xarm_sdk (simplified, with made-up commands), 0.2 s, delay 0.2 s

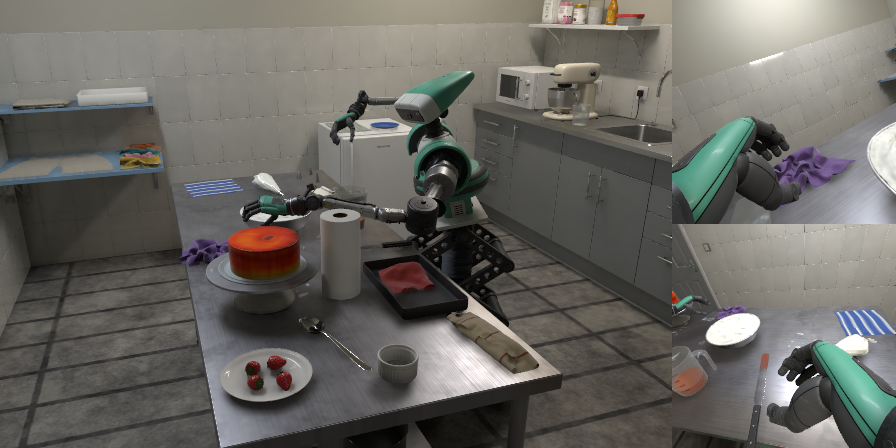R 425 -280 1086, -14 65 -74, 98 21 0, 40, tips 15 19 124, 21 75 125, 4 75 125, -12 74 122, -27 76 110. L 692 393 963, 62 -26 -74, -78 -12 -61, 44, tips 15 -17 124, 21 -76 125, 4 -76 126, -13 -77 122, -28 -79 109. Base. Camera 335 2180 1594, 5 -94 -34, -100 -5 -1
right.set_servo_cartesian([425.4, -279.7, 1086.3, 179.8, -41.9, 102.2])
right.set_gripper_position(356)
right.move_thumb(15.4, 19.5, 124.5)
right.move_index(21.3, 74.7, 125.3)
right.move_middle(3.8, 74.8, 125.2)
right.move_ring(-12.4, 74.4, 121.9)
right.move_little(-27.3, 76.5, 109.7)
left.set_servo_cartesian([692.1, 392.5, 962.7, -140.2, -16.0, -94.3])
left.set_gripper_position(389)
left.move_thumb(14.9, -17.3, 124.3)
left.move_index(20.8, -76.4, 125.4)
left.move_middle(3.9, -76.2, 125.5)
left.move_ring(-12.6, -77.1, 121.8)
left.move_little(-28.0, -78.6, 109.1)
base.move(0.0, 0.0, 0.0)

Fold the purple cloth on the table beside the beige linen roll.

right.set_servo_cartesian([425.5, -279.8, 1086.2, 179.8, -41.9, 102.2])
right.move_thumb(15.3, 19.6, 124.5)
right.move_index(21.2, 74.7, 125.3)
right.move_middle(4.1, 75.1, 125.5)
right.move_ring(-12.4, 74.5, 121.8)
right.move_little(-27.2, 76.7, 109.7)
left.set_servo_cartesian([723.8, 401.3, 936.2, -140.2, -17.6, -95.8])
left.set_gripper_position(386)
left.move_thumb(15.0, -17.3, 124.3)
left.move_index(20.7, -75.8, 125.3)
left.move_middle(3.9, -76.3, 125.5)
left.move_ring(-12.6, -77.1, 121.7)
left.move_little(-28.0, -78.7, 109.1)
